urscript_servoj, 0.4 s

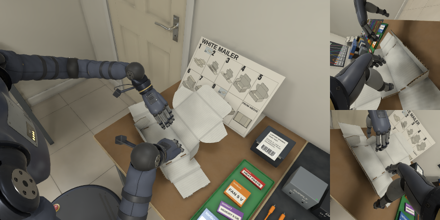R joints 11 32 -15 133 34 -91 12, 437 -184 914, 1 -1 -100, 91 42 1, 96, tips 15 -15 121, 21 107 123, 4 108 125, -12 109 121, -28 105 101. L joints 51 25 -58 96 68 -64 -44, 533 -6 896, 29 -4 -96, 7 100 -3, 71, tips 15 -7 125, 21 -93 126, 4 -93 125, -13 -95 122, -28 -96 107. Torso joints 703. Base. Camera 244 -478 1569, 37 55 -75, 83 -55 1
servoj([0.1991, 0.5615, -0.2556, 2.3207, 0.5984, -1.5943, 0.2099]) # right
rq_move(0) # right
set_thumb([0.015, -0.015, 0.121]) # right
set_index([0.021, 0.107, 0.123]) # right
set_middle([0.004, 0.108, 0.125]) # right
set_ring([-0.012, 0.109, 0.121]) # right
set_little([-0.028, 0.105, 0.101]) # right
servoj([0.8984, 0.4397, -1.0200, 1.6702, 1.1931, -1.1167, -0.7741]) # left
rq_move(67) # left
set_thumb([0.015, -0.007, 0.125]) # left
set_index([0.021, -0.093, 0.126]) # left
set_middle([0.004, -0.093, 0.125]) # left
set_ring([-0.013, -0.095, 0.122]) # left
set_little([-0.028, -0.096, 0.107]) # left
set_torso([0.703])
set_base([0.000, 0.000, 0.0000])

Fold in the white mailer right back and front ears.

servoj([0.1130, 0.7334, -0.0933, 2.2497, 0.9967, -1.4596, -0.1503]) # right
set_thumb([0.015, -0.009, 0.124]) # right
set_index([0.021, 0.105, 0.124]) # right
set_middle([0.004, 0.105, 0.125]) # right
set_ring([-0.012, 0.108, 0.121]) # right
set_little([-0.028, 0.105, 0.102]) # right
servoj([0.8220, 0.3662, -1.1027, 1.5648, 1.0699, -0.9560, -0.8165]) # left
rq_move(44) # left
set_thumb([0.015, 0.001, 0.124]) # left
set_index([0.021, -0.094, 0.126]) # left
set_middle([0.004, -0.094, 0.125]) # left
set_little([-0.028, -0.096, 0.106]) # left
